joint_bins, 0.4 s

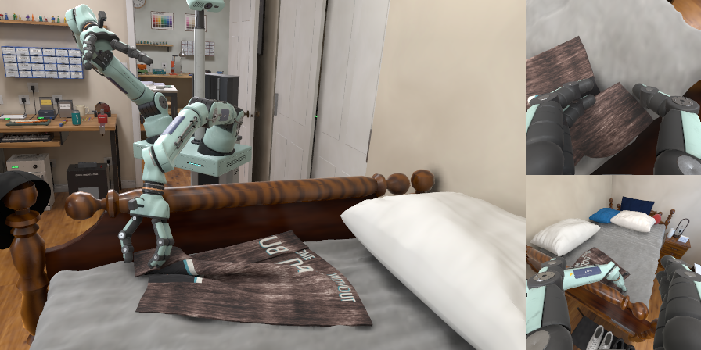R joints -9 52 56 52 -38 54 44, 709 242 1450, 30 87 -39, 94 -33 0, 152, tips 0 -92 177, 15 91 178, -15 91 178. L joints 12 67 -12 37 -24 52 70, 888 474 940, 43 13 -90, 13 -99 -8, 65, tips 0 44 177, 15 -43 178, -15 -43 178. Torso joints 578. Camera 1598 1186 1526, -85 -42 -32, -46 89 5

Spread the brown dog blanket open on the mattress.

128 128 128 128 128 128 128 255 128 128 128 128 128 128 128 128 128 130 136 128 125 129 122 130 108 128 128 128 128 128 128 128 128 128 128
